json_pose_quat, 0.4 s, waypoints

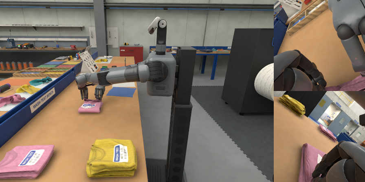R 527 -160 52, 4 34 -94, 13 93 34, 0, tips 17 43 121, 24 56 125, 6 56 124, -13 51 121. L 650 -150 50, 0 0 -100, -35 94 0, 0, tips 17 -46 120, 24 -56 124, 6 -55 124, -13 -52 121. Base. Camera 93 1118 606, 9 -93 -35, -99 -10 1
{"right": {"position": [0.527, -0.160, 0.052], "rotation": [0.010, 0.066, 0.983, 0.172], "gripper": 0.000, "thumb": [0.017, 0.043, 0.121], "index": [0.024, 0.056, 0.125], "middle": [0.006, 0.056, 0.124], "ring": [-0.013, 0.051, 0.121]}, "left": {"position": [0.650, -0.150, 0.050], "rotation": [0.002, 0.177, -0.984, -0.001], "gripper": 0.000, "thumb": [0.017, -0.046, 0.120], "index": [0.024, -0.056, 0.124], "middle": [0.006, -0.055, 0.124], "ring": [-0.013, -0.052, 0.121]}, "base": [0.000, 0.000, 0.000]}

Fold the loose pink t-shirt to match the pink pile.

{"right": {"position": [0.525, -0.157, 0.043], "thumb": [0.021, 0.067, 0.109], "index": [0.022, 0.037, 0.116], "middle": [0.006, 0.047, 0.120]}, "left": {"position": [0.651, -0.148, 0.039], "thumb": [0.021, -0.068, 0.109], "index": [0.023, -0.039, 0.116], "middle": [0.006, -0.048, 0.120]}}
